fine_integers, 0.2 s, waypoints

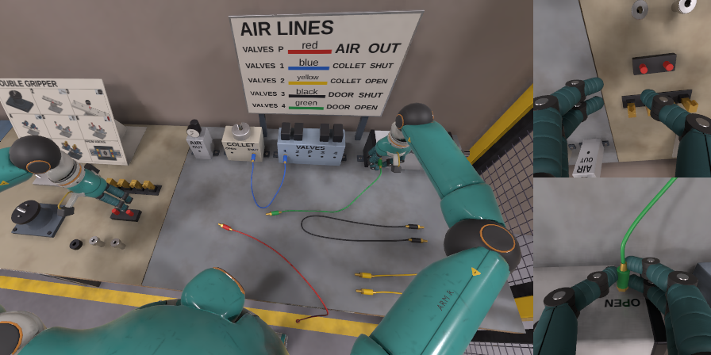R 593 -412 55, 16 1 -99, -3 100 1, 5, tips 0 -11 144, 12 10 146, -12 12 146. L 351 320 155, 8 -1 -100, 16 99 0, 40, tips 0 29 145, 12 -28 147, -12 -28 146. Base. Camera 106 -171 732, 51 14 -85, 13 -99 -8
59319,-41183,5499,-472,29837,143,523,0,-1139,14446,1152,996,14610,-1151,1192,14619,35061,31992,15522,2520,30542,-65,3980,0,2900,14520,1152,-2786,14658,-1152,-2795,14647,0,0,0

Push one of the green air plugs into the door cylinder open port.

58936,-41118,5561,-454,29896,150,0,0,1212,13174,1151,-867,13690,-1152,-707,13695,34958,32018,15551,2520,30531,-68,3970,0,2911,14517,1151,-2837,14652,-1152,-2758,14640,26,-2,6
